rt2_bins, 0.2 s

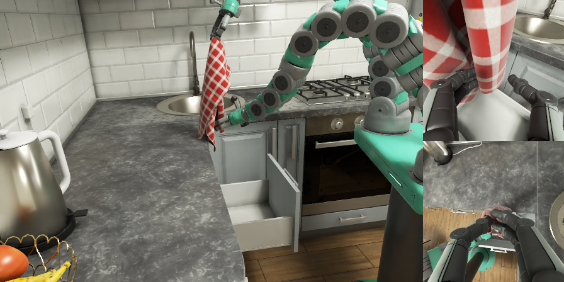R 705 -210 1240, 44 27 -86, 34 -93 -12, 0, tips 0 -6 145, 12 5 147, -12 3 147. L 694 -205 901, 66 -59 -45, -67 -75 0, 50, tips 0 34 145, 12 -33 147, -12 -33 147. Camera 598 1085 1324, 11 -93 -36, -99 -9 -6

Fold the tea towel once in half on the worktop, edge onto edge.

0 128 128 128 128 128 128 255 128 128 128 128 128 128 128 128 128 128 129 128 130 128 124 154 128 128 128 128 128 128 128 128 128
